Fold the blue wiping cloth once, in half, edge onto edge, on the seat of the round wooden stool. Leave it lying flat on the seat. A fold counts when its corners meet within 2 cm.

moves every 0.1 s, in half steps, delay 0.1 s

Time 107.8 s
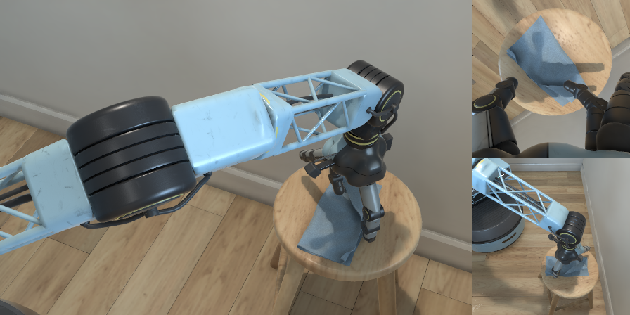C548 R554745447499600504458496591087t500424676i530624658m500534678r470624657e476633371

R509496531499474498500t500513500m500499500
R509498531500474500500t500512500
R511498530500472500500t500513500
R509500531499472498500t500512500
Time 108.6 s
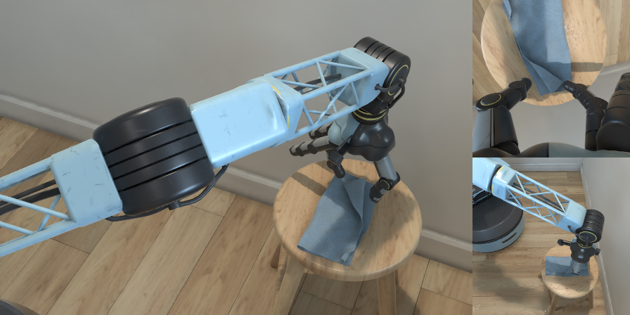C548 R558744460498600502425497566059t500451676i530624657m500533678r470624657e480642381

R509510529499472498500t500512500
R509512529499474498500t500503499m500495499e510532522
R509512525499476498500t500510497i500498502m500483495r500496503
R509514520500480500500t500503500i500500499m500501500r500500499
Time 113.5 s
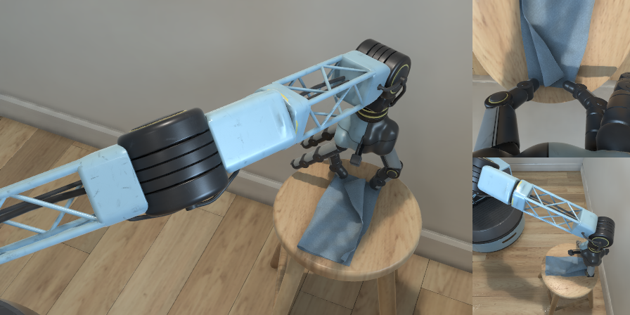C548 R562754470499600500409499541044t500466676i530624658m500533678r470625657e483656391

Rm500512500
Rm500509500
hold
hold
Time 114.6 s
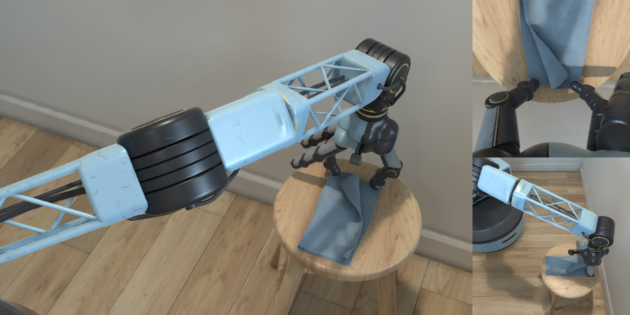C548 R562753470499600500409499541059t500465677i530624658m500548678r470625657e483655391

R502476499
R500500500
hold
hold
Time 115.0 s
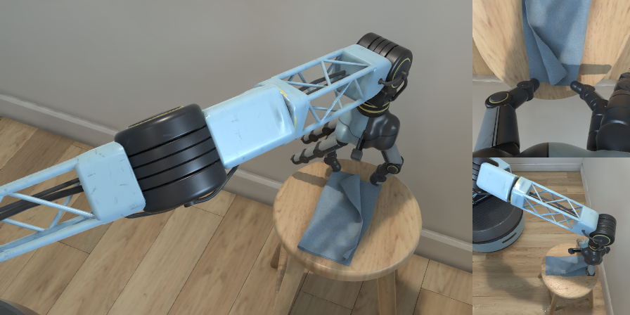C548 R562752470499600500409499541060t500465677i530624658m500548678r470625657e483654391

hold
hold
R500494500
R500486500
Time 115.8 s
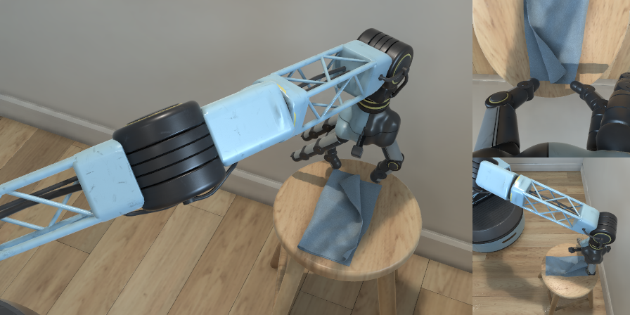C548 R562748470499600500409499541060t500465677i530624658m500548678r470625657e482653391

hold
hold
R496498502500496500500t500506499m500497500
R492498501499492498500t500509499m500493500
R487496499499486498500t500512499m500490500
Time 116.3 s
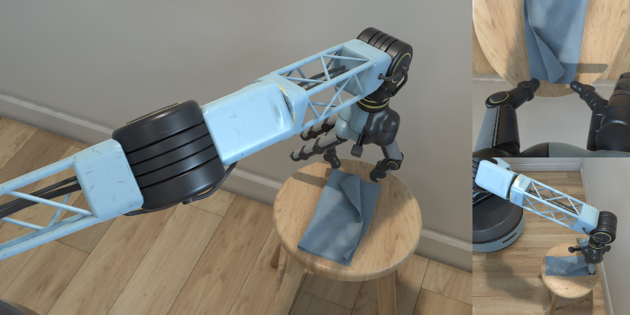C548 R561748470499600500408499539057t500467676i530624658m500547678r470625657e482652391

R482498499499480498500t500512500m500488500
R478500499501478497500t500512500m500488500
R476500500501478497500t500505500m500488500
R478500499498478496500t500505500m500488500
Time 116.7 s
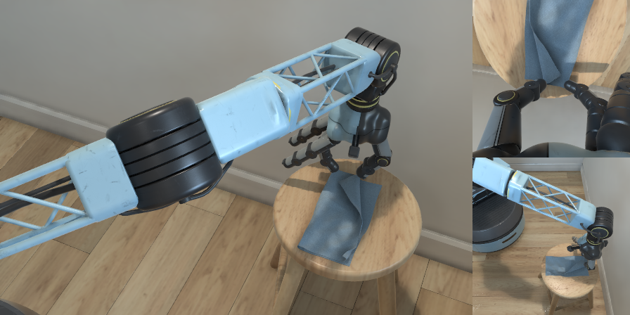C548 R558748470501600500404501528034t500479676i530624658m500536678r470625657e481649388

R479504503498476496500m500488500
R478506501499478498500m500488500
R479506498499480498500t500501500m500492500
R484506498499484498500t500507498i500499500m500491497r500498502e502498484
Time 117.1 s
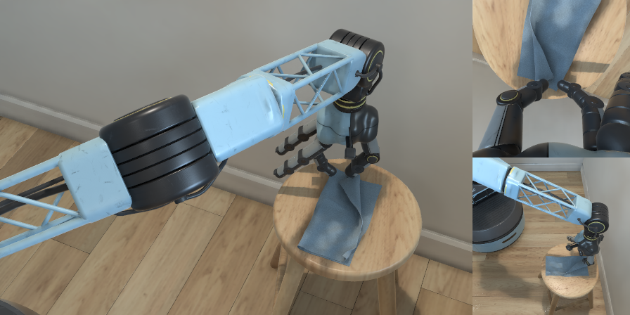C548 R554748470503600500401503511015t500483676i530624658m500522678r470625657e481645385

R489506500500488500500t500501500i500501499m500499500r500501500e503502488
R494504501t500499500m500497500e501502493
Rt500504498i500503498m500492498r500498501
R500500500500500500500t500498500i500504497m500500501r500499500
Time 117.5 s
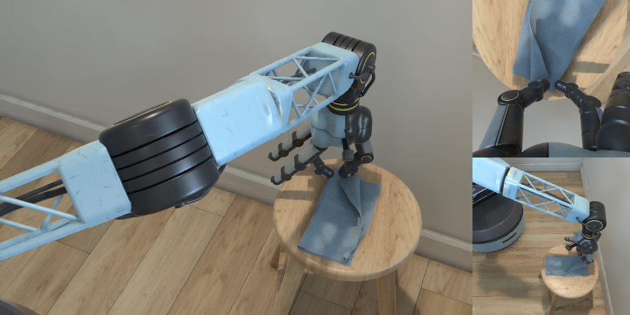C548 R551750470504600500400504502007t500486675i530621660m500516678r470625657e481645383

R500500500t500499500m500499500
Rt500497501r500503497
R501506497m500500501r500503497
R501512497r500503497
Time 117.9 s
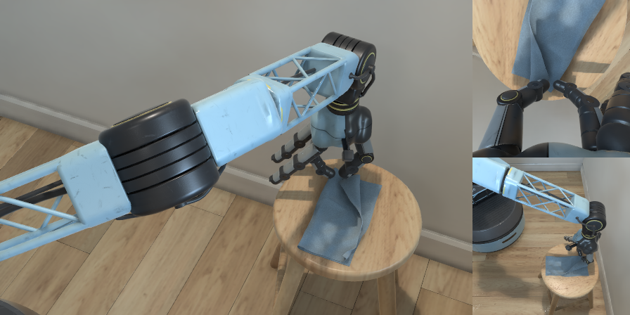C548 R551750470504600500400504502006t500485675i530624658m500514678r470619662e481645383

R501518497r500503497
R502518499r500503497
R502518499
R500514500
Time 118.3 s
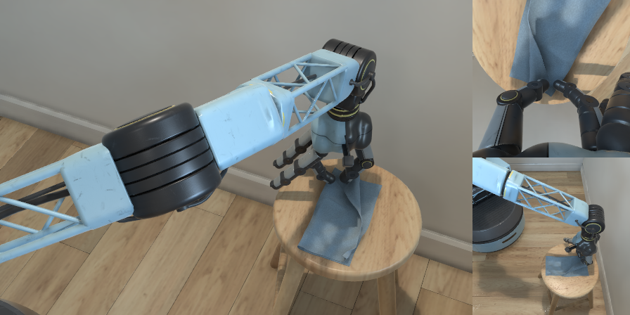C548 R551753469504600500400504502006t500484676i530624658m500514678r470616664e481647383

R500512500
Rm500501500r500506495
hold
R498506501
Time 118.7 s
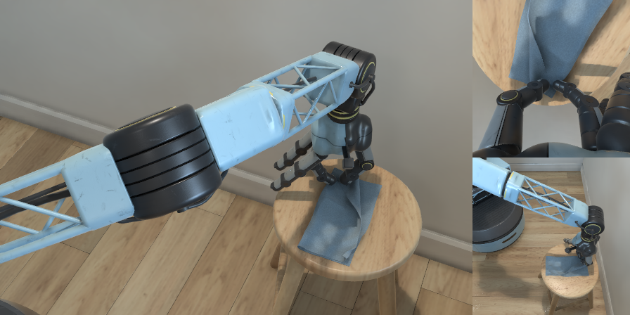C548 R552754469504600500400504502005t500485675i530624658m500513678r470617664e482647383

Rt500498501r500505496
R497504499m500502501r500505496
Rr500505496
Rt500498501r500504496
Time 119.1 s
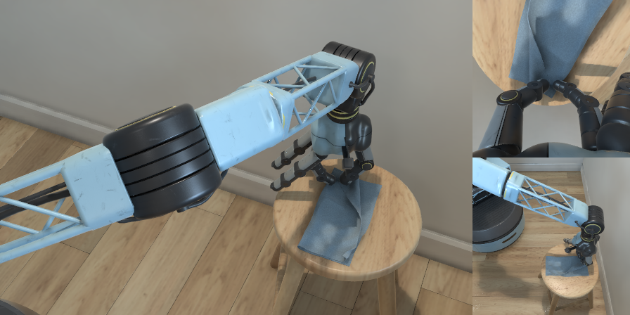C548 R551754469504600500400504502006t500484675i530624658m500513678r470621660e482647383

Rm500502501
hold
Rt500498501m500503501
R500506500
hold
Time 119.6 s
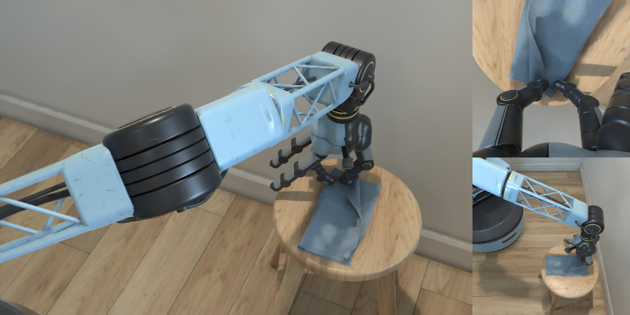C548 R551754469504600500400504502006t500484676i530624658m500514678r470624657e482647383

hold
Rt500497502
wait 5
Rm500502501
Rt500496501
hold
hold
Rt500493500
Rt500486500
Rt500482502
Rt500480502
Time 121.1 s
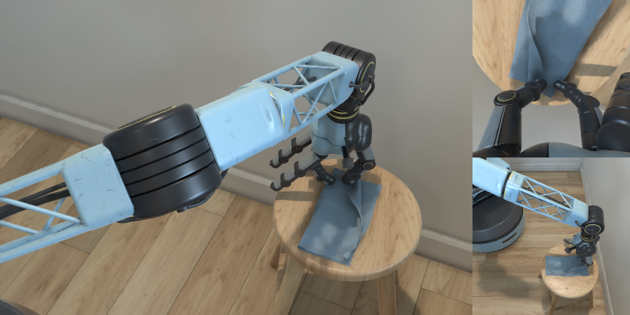C548 R551754469504600500400504502013t500478676i530624658m500514678r470624657e482647383

Rt500479502
Rt500479501
Rt500480500
Rt500480499
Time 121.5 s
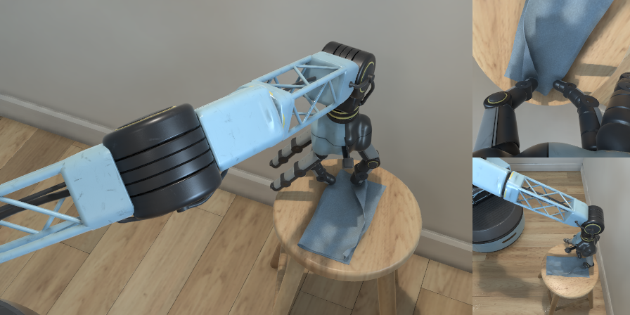C548 R551754470504600500400504502027t500462677i530624658m500513678r470624657e482647383

Rt500484499
hold
hold
hold
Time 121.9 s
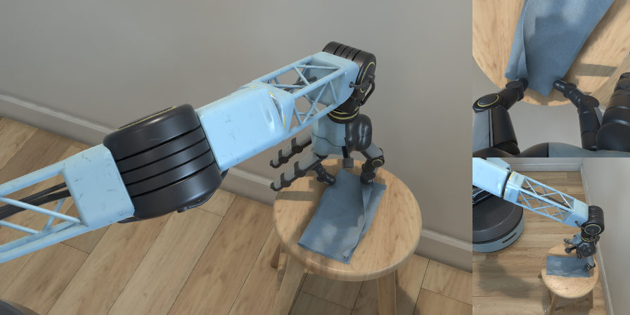C548 R551754469504600500400504502047t500443676i530624658m500513678r470624657e482647383

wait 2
Rt500489500
hold
Rt500489500
Rt500491500
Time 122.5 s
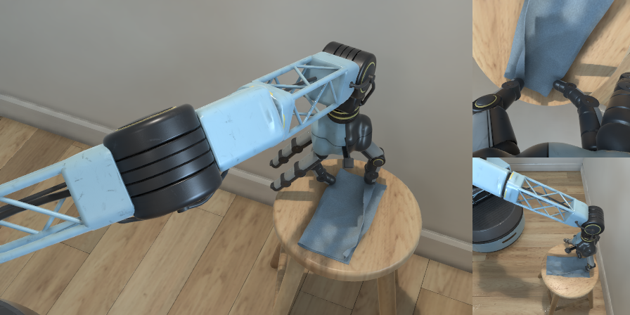C548 R551754469504600500400504502056t500434676i530624658m500513678r470624657e482647383

Rt500492500
Rt500492500
Rt500492500
Rt500492500
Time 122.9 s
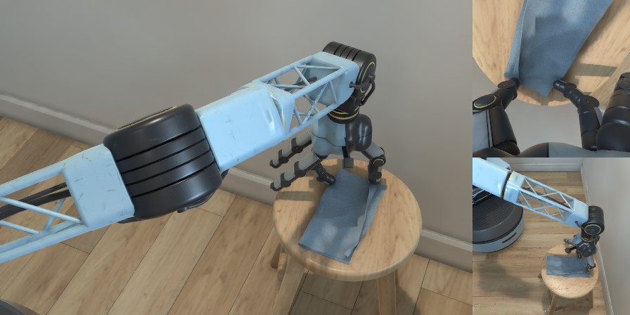C548 R551754469504600500400504502065t500425676i530624658m500513678r470624657e482647383

hold
hold
hold
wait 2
R500500500500500504500
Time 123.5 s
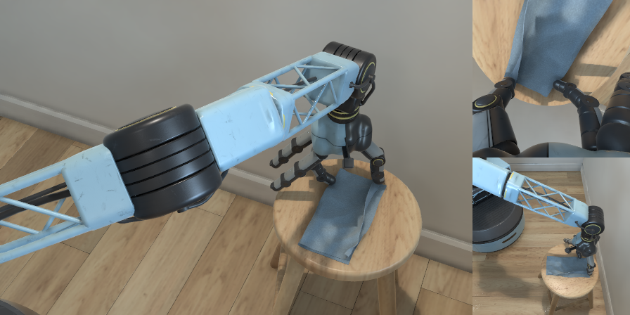C548 R551754469504600500400504502072t500418676i530624658m500513678r470624657e482647383

R500496500501500508500
R502494499500500511500
R502492499500500511500
R504492500500500511500
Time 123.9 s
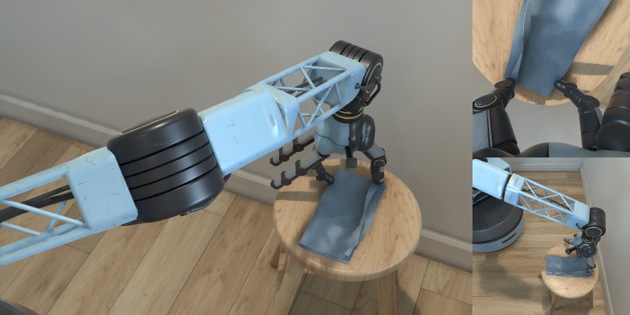C548 R551753469499600500400499502074t500418676i530624658m500516679r470624657e482650384

R504492500500500511500
R503492501500500511500
R504492498500500509500
R500500500500500500500
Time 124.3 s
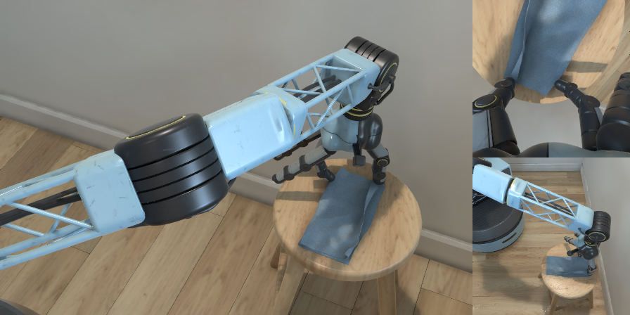C548 R552752470491600500400491502075t500418676i530624658m500516679r470624657e484653386

hold
hold
hold
hold
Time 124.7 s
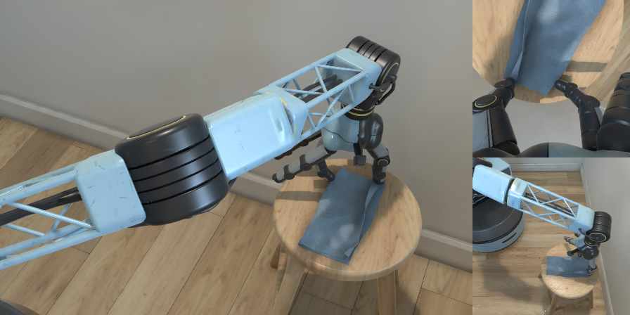C548 R552752470491600500400491502075t500418676i530624658m500516679r470624657e484654386

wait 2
Re493486510
Re490478517
Re488476518
R500496500
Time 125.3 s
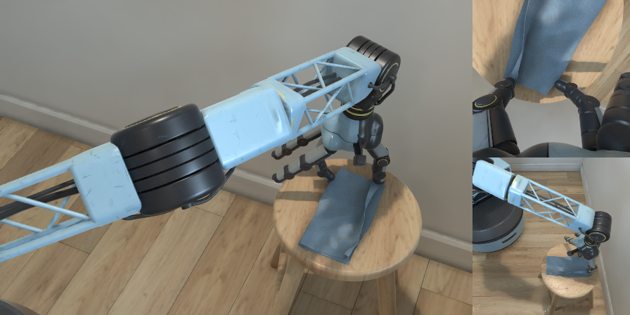C548 R552752470491600500400491502075t500418676i530624658m500516679r470624657e482651388

R500490500
R499484498
R497480497
R491478491501502502500
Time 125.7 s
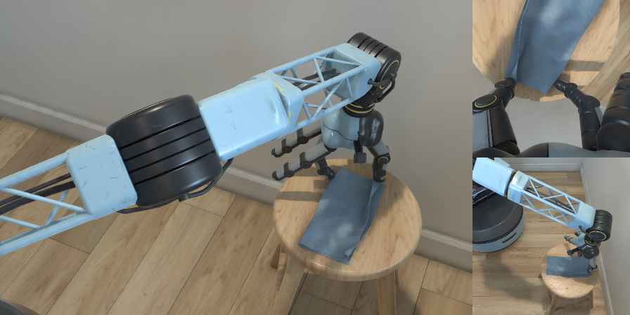C548 R552750469491600500400491502075t500418676i530624658m500516679r470624657e481649389

R484478483500502504500
R475482474500502504500
R466484467500502504500
R461488456500504504500
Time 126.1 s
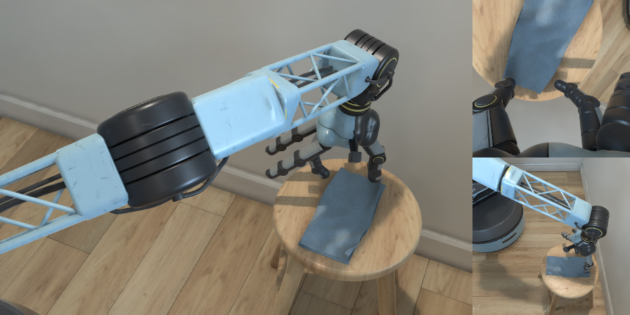C548 R548746465489599501401489503075t500418676i530624658m500516679r470624657e480644385

R459494452500504504500
R463500451501504506500
R471506454
R479512463500502504500
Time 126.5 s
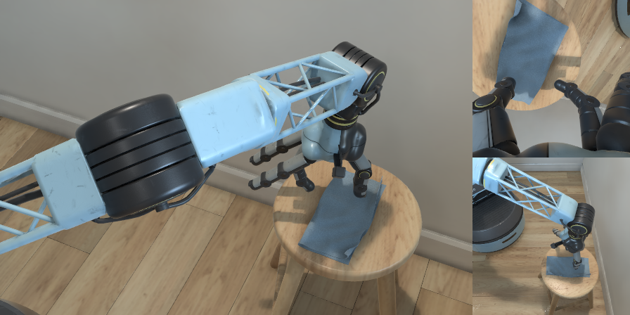C548 R539745455486599501401486506075t500418676i530624658m500516679r470624657e477636375

R485516472
R490518483
R498516490
R499514498
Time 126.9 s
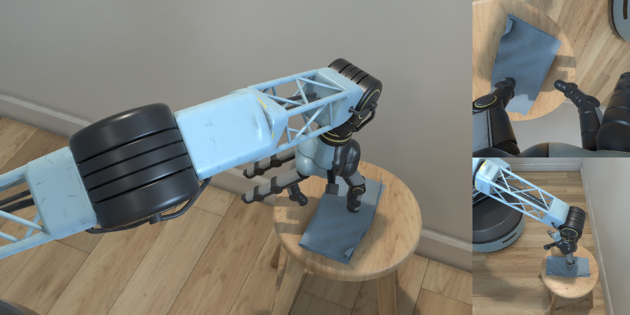C548 R537748450485599501401485507075t500418676i530624658m500516679r470624657e476634370

R502510499
R503506501
hold
hold
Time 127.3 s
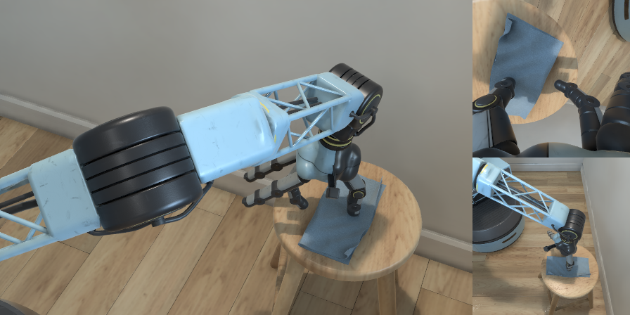C548 R537750450485599501401485507075t500418676i530624658m500516679r470624657e477635370

hold
R508498503
R515498504
R521498508
R525500513
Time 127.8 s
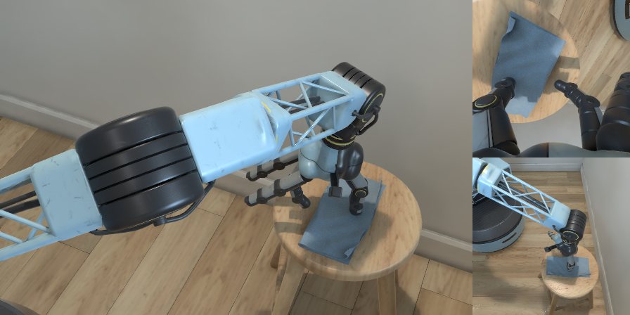C548 R539750451485599501401485507075t500418676i530624658m500516679r470624657e478636371

R528502518
R528502523
R527500525
R526500528
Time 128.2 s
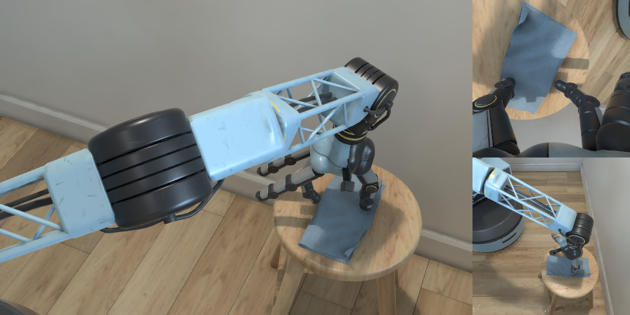C548 R544750454484599501401484507075t500418676i530624658m500516679r470624657e480641375

R523500531
R523500531
R520500530
R520500526
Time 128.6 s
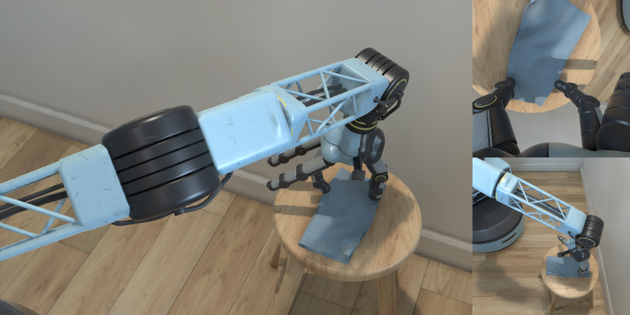C548 R549750460484599501401484507075t500418676i530624658m500516679r470624657e481647383

R518502525
R516500521
R513498518
R510500513
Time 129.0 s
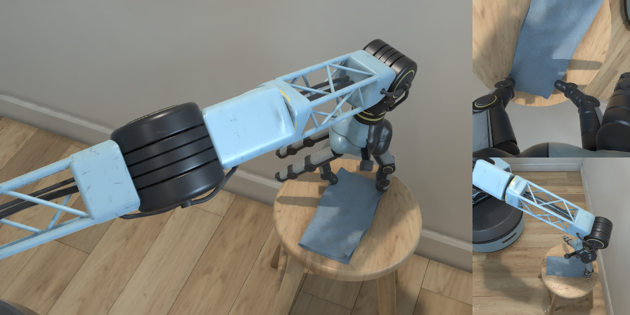C548 R553750466484599501401484507075t500418676i530624658m500516679r470624657e482651389

R506500508
hold
R500500500
hold
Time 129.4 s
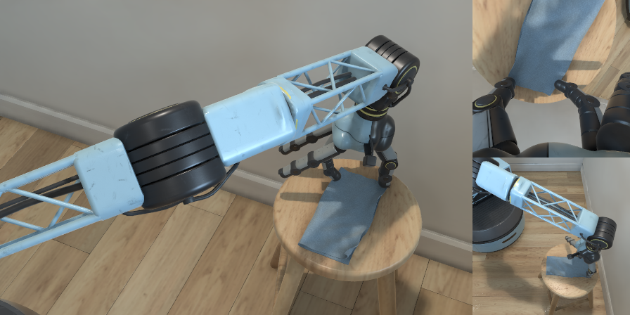C548 R555750468485599501401485507075t500418676i530624658m500516679r470624657e483653391

hold
R500502500
R500504500
R500504500
R500502500
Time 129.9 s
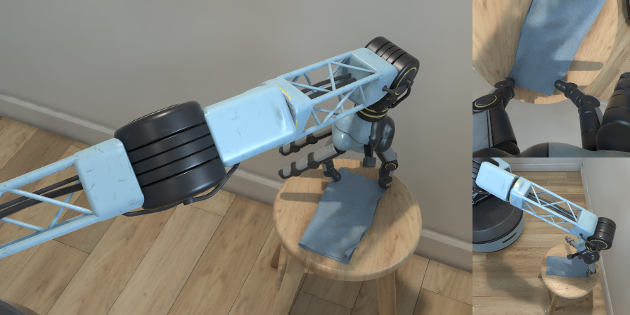C548 R555751468485599501401485507075t500418676i530624658m500516679r470624657e483653391

R500502500
hold
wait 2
R500494500
R500488500
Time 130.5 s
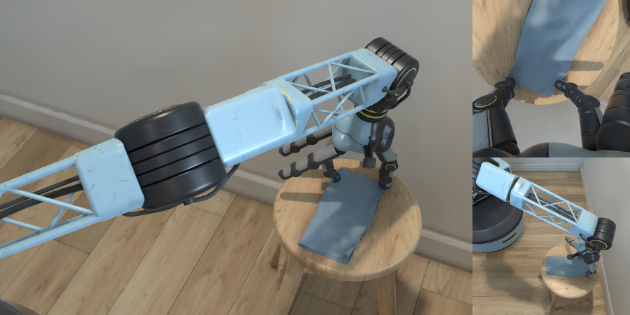C548 R555751468485599501401485507075t500418676i530624658m500516679r470624657e483653391

R498482501
R497480497
R491478489
R484478479
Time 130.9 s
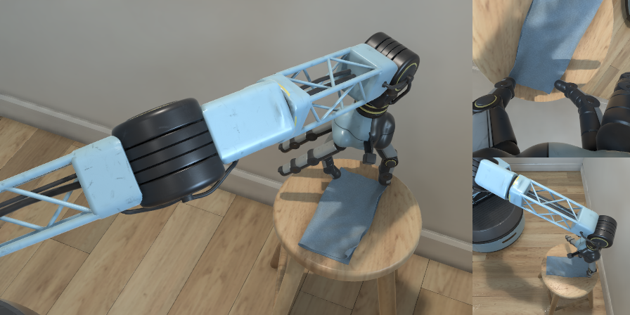C548 R554748468485599501401485507075t500418676i530624658m500516679r470624657e482651391

R476482467e493466455
R468486453
R460492444
R456492441
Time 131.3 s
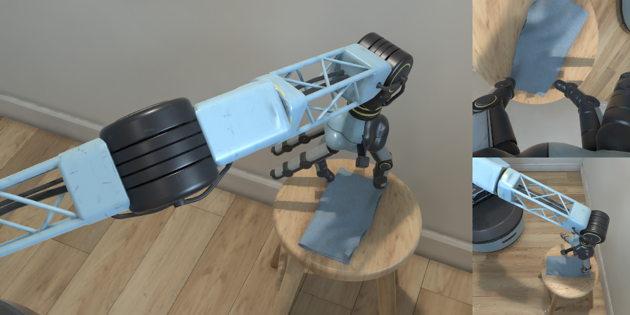C548 R550744461485599501401485507075t500418676i530624658m500516679r470624657e480644382

R457498438
R457500438
R460500439e473452459
R464502444e468446482
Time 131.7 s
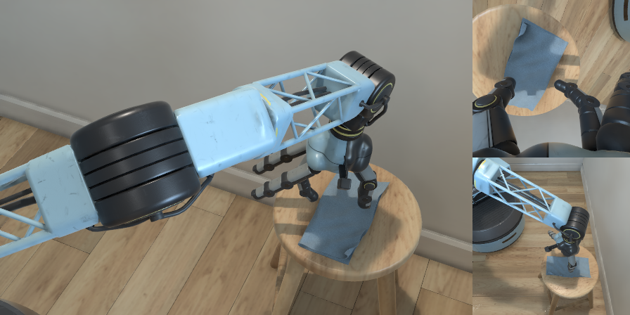C548 R541744450486599501401485507075t500418676i530624658m500516679r470624657e476633369

R470504452e470450496
R478508460e476462500
R485510472e487478499
R490514483
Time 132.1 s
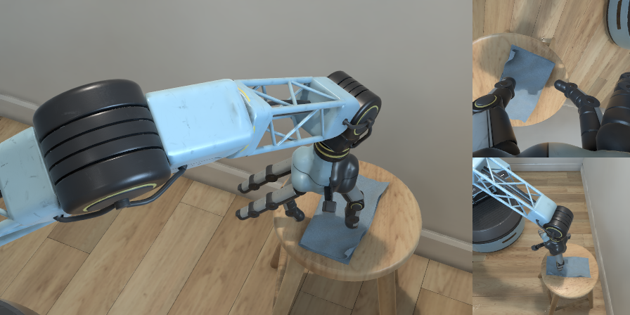C548 R534745437485599501401485507075t500418676i530624658m500516679r470624657e469623366

R496512491
R498512495
hold
hold
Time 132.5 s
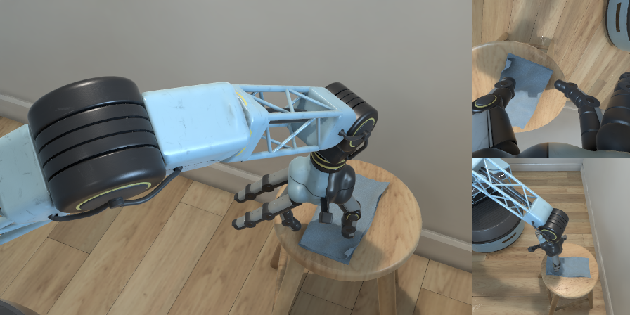C548 R533747435485599501401485507075t500418676i530624658m500516679r470624657e469622366

hold
R499506498
R497512497
R498512495e500500504
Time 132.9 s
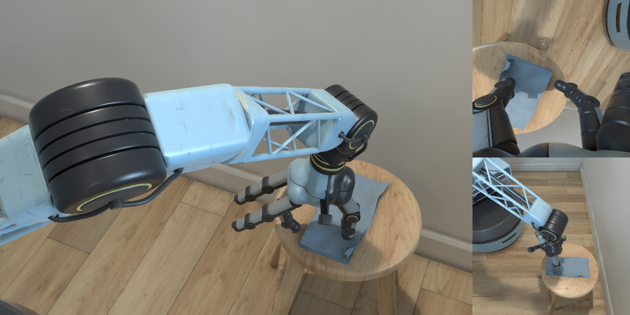C548 R532749434485599501401485507075t500418676i530624658m500516679r470624657e469622365

R499508494e497496508
R500504489e497496503
R501502487e498496496
R503500483e497494497
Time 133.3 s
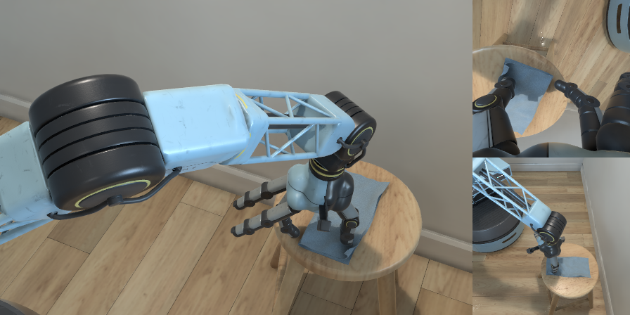C548 R532750433485599501401485507075t500418676i530624658m500516679r470624657e469622366

R503500481e495492502
R503500481e493490503
R503500481e493490503
R504500481e495494498
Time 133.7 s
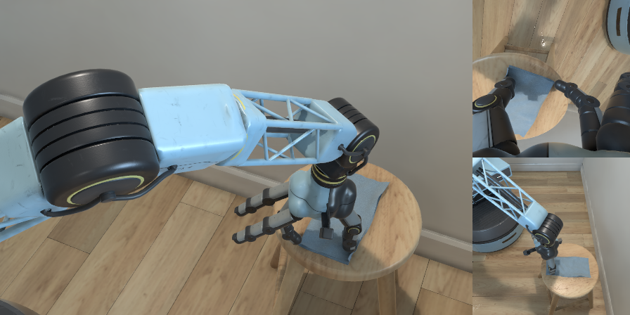C548 R533750429485599501401485507075t500418676i530624658m500516679r470624657e468620366

R503500481e498496495
R503500481e497494497
R501500482e495492502
R502500486e496494502
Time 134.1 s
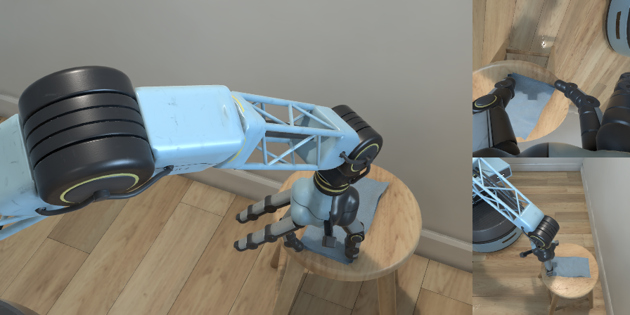C548 R534750425485599501401485507075t500418676i530624658m500516679r470624657e467619366

R502500490e499498498
hold
hold
hold
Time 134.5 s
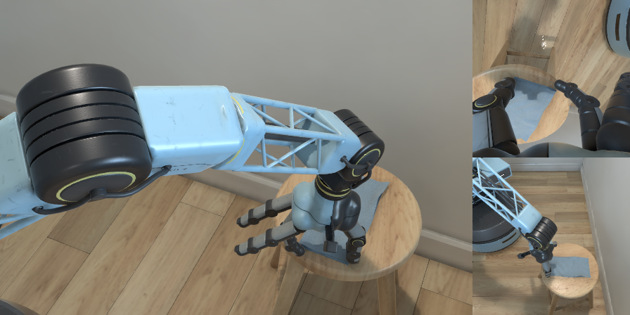C548 R534750423485599501401485507075t500418676i530624658m500516679r470624657e466618365

R500502500
R498504501
R498504501
R498504501
hold
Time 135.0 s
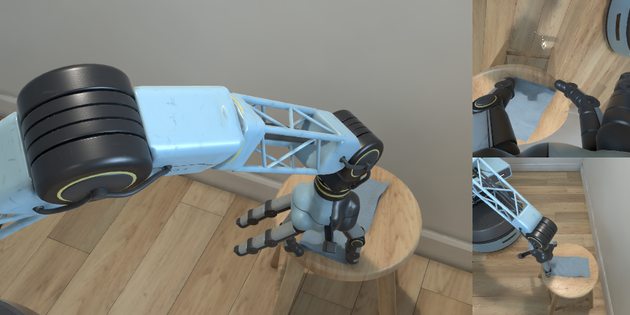C548 R534751423485599501401485507075t500418676i530624658m500516679r470624657e467618366

hold
hold
hold
R500496500
R500488500
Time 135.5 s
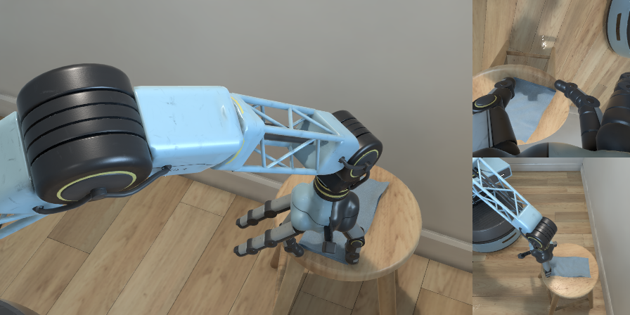C548 R533751423485599501401485507075t500418676i530624658m500516679r470624657e467618366

R500480500
R498476501
R497470503
R496466506
